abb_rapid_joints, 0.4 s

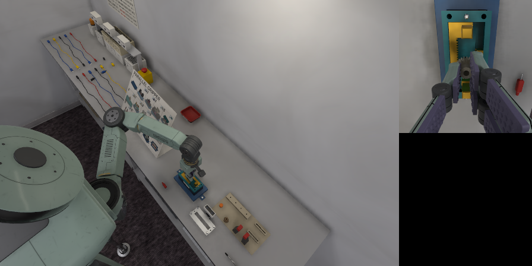R joints -52 101 75 128 72 95 18, 575 -87 106, 0 0 -100, -99 11 0, 10. Torso joints 612. Base. Camera 232 -424 1094, 45 39 -81, 68 -73 3
MoveAbsJ [-51.9,101.3,74.8,127.8,71.8,95.0,18.2], vmax, fine, tool0;
g_MoveTo 9.7;
Set_torso [612.4];
Set_base [0.0,0.0,0.0];

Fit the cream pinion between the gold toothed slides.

MoveAbsJ [-51.9,101.0,75.2,128.0,72.2,94.6,18.1], vmax, fine, tool0;
g_MoveTo 0.0;
Set_base [0.0,0.1,0.0];
